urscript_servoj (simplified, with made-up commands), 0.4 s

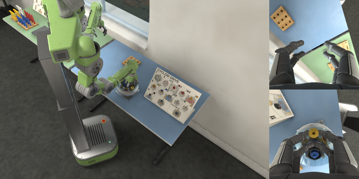R joints -33 -15 52 53 145 109 -12, 409 18 141, 0 0 -100, -99 -16 0, 20, tips 19 -18 146, 18 17 146, -18 5 142, -18 -5 142. L joints 58 -27 87 57 113 156 51, 282 519 350, 1 0 -100, -100 6 -1, 56, tips 19 36 146, 18 -36 146, -18 -36 146, -18 36 146. Torso joints 848. Base. Camera 17 -1002 1462, 24 58 -78, 94 -34 4
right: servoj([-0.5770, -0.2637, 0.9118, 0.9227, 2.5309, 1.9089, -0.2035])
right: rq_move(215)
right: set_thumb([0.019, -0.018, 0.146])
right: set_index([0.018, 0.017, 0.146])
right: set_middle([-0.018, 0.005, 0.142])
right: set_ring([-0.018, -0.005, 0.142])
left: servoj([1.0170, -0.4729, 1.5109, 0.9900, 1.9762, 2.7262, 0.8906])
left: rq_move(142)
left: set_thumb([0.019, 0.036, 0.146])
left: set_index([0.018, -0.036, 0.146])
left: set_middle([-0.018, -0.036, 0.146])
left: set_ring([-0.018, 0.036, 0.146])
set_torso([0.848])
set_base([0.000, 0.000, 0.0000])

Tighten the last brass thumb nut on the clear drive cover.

right: servoj([-0.5467, -0.1825, 0.7921, 0.9917, 2.5088, 1.9502, 0.6927])
right: rq_move(245)
right: set_thumb([0.019, 0.001, 0.138])
right: set_index([0.018, -0.008, 0.135])
right: set_middle([-0.018, -0.006, 0.136])
right: set_ring([-0.018, 0.006, 0.136])
left: servoj([1.0182, -0.4753, 1.5130, 0.9905, 1.9761, 2.7267, 0.8891])
left: rq_move(141)
set_base([0.000, 0.000, 0.0002])
